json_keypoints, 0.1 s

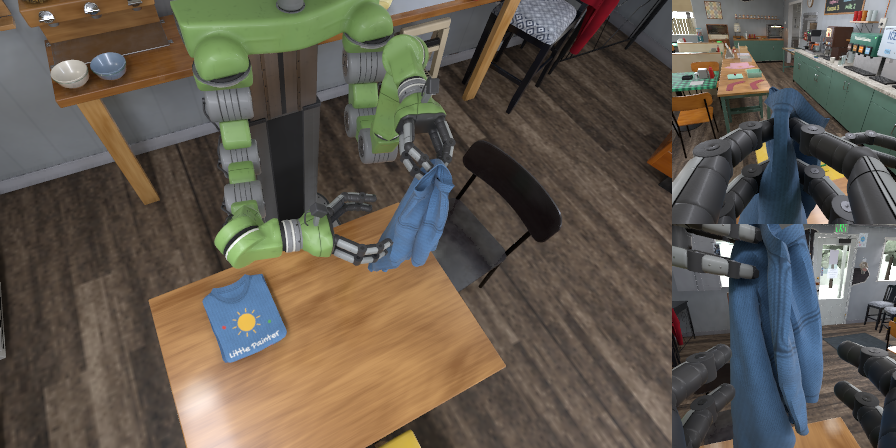R 597 -61 567, 21 97 -9, 98 -21 2, 84, tips 18 -49 147, 18 51 147, -18 51 147, -18 -50 147. L 580 50 662, 93 -29 -21, -29 -96 0, 0, tips 19 8 148, 18 -8 148, -18 -8 148, -18 8 148. Base. Camera 881 -328 1205, -43 27 -86, 43 90 6
{"right": {"points": [571.7, -178.0, 578.1, 546.7, -50.3, 565.7, 647.8, -72.3, 568.0], "thumb": [18.4, -49.0, 146.6], "index": [18.4, 50.5, 146.8], "middle": [-18.4, 50.5, 146.8], "ring": [-18.4, -50.5, 146.8]}, "left": {"points": [467.4, 83.9, 687.3, 576.6, 40.0, 661.7, 582.4, 59.1, 661.6], "thumb": [18.9, 7.8, 147.7], "index": [18.4, -7.5, 148.1], "middle": [-18.4, -7.7, 147.7], "ring": [-18.4, 7.9, 148.5]}, "base": [0.0, 0.0, 0.000]}

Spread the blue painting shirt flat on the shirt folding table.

{"right": {"points": [573.7, -172.4, 578.4, 553.2, -45.6, 566.1, 645.4, -65.7, 568.2], "thumb": [18.4, -43.0, 146.6], "index": [18.4, 45.5, 146.8], "middle": [-18.4, 45.5, 146.8], "ring": [-18.4, -46.5, 146.8]}, "left": {"points": [467.5, 84.0, 687.3, 576.6, 40.0, 661.8, 582.5, 59.1, 661.7], "thumb": [18.4, -22.5, 128.9], "index": [18.4, 33.4, 119.1], "middle": [-18.4, 32.7, 119.2], "ring": [-18.4, -34.0, 118.5]}, "base": [0.0, 0.1, 0.000]}
